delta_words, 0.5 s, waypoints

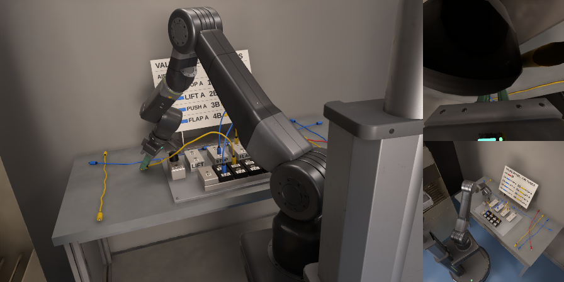R -285 500 1022, -54 83 15, -27 0 -96, 14. Base. Camera 523, -3 38 92, 100 7 0

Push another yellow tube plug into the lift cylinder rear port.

R right 9 up 43 away 3 tipnear 2 ccw 2 tipright 7 close 13 B500500500
